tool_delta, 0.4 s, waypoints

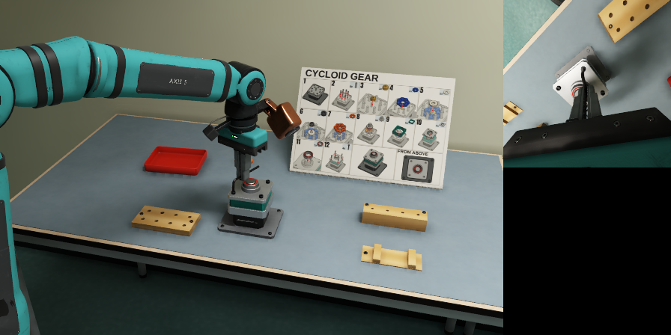R -25 613 1056, 0 100 0, -77 0 64, 4. Camera 749, 0 49 87, 100 1 0

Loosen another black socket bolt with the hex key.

R501506500500500478496
